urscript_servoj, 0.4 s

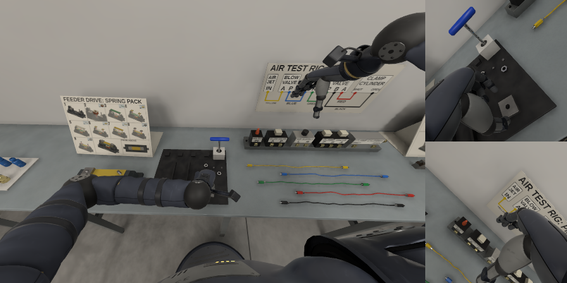R joints 2 111 11 117 95 -60 34, 467 -380 357, 0 0 -100, 100 0 0, 96, tips 15 -12 123, 21 106 124, 4 106 125, -13 107 122, -28 104 102. L joints 58 17 -96 121 19 -90 86, 373 -46 50, 0 -1 -100, -95 30 0, 33, tips 15 -14 124, 15 -79 126, 6 -43 74, -10 -41 66, -21 -39 60. Torso joints 767. Base. Camera 127 -14 620, 65 -12 -75, -18 -98 0
servoj([0.0431, 1.9422, 0.1904, 2.0484, 1.6605, -1.0454, 0.6001]) # right
rq_move(0) # right
set_thumb([0.015, -0.012, 0.123]) # right
set_index([0.021, 0.106, 0.124]) # right
set_middle([0.004, 0.106, 0.125]) # right
set_ring([-0.013, 0.107, 0.122]) # right
set_little([-0.028, 0.104, 0.102]) # right
servoj([1.0163, 0.3027, -1.6801, 2.1205, 0.3301, -1.5794, 1.5064]) # left
rq_move(169) # left
set_thumb([0.015, -0.014, 0.124]) # left
set_index([0.015, -0.079, 0.126]) # left
set_middle([0.006, -0.043, 0.074]) # left
set_ring([-0.010, -0.041, 0.066]) # left
set_little([-0.021, -0.039, 0.060]) # left
set_torso([0.767])
set_base([0.000, 0.000, 0.0000])

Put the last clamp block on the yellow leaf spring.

servoj([0.0421, 1.9433, 0.1916, 2.0486, 1.6610, -1.0449, 0.6010]) # right
servoj([1.0102, 0.3063, -1.6846, 2.1154, 0.3210, -1.5695, 1.5066]) # left
rq_move(168) # left
set_index([0.015, -0.080, 0.126]) # left
set_base([0.000, 0.000, -0.0001])
